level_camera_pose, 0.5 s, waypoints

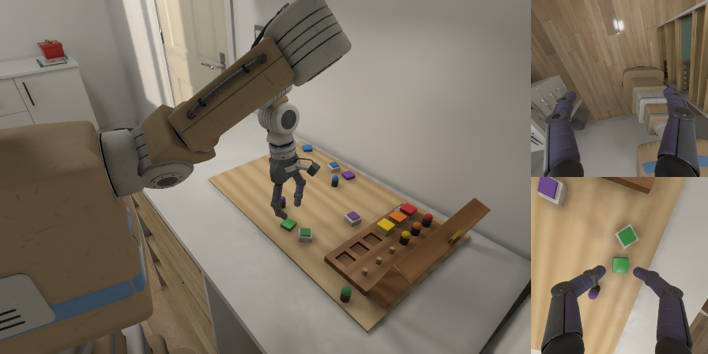R 56 506 582, 14 99 -10, -62 0 -78, 40, tips 0 -29 146, 0 28 146. L -863 327 613, 0 100 0, 92 0 40, 126, tips 0 75 146, 0 -74 147. Base. Camera 577, -1 58 82, 100 1 0
R514627395514599490438500422040t500500500i500500500 L284582403500600500592500540126t500500500i500500500 B500500500

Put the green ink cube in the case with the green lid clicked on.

R513633396513599489437500422040
